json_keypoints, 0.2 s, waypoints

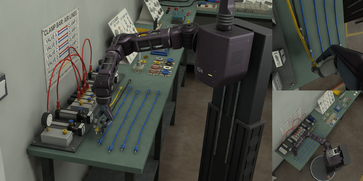R 522 -193 81, 66 5 -75, -73 27 -63, 1, tips 14 31 104, 13 51 105, 5 37 53, -8 33 49, -17 32 45. Base. Camera 1131 990 924, -50 -74 -45, -84 55 3
{"arm": {"points": [443.0, -198.4, 171.1, 529.7, -195.7, 87.5, 514.5, -190.1, 74.4], "thumb": [14.1, 30.7, 103.6], "index": [13.2, 51.4, 104.9], "middle": [5.4, 36.8, 53.4], "ring": [-7.8, 33.4, 49.0], "little": [-17.0, 32.4, 45.1]}, "base": [0.0, 0.0, 0.000]}

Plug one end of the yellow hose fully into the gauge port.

{"arm": {"points": [452.9, -202.6, 175.9, 542.4, -199.4, 95.5, 527.9, -199.5, 81.8], "thumb": [14.3, 46.4, 97.5], "index": [16.0, 34.6, 98.4], "middle": [5.3, 36.8, 53.6], "ring": [-7.9, 33.5, 48.6], "little": [-16.6, 32.3, 45.3]}}
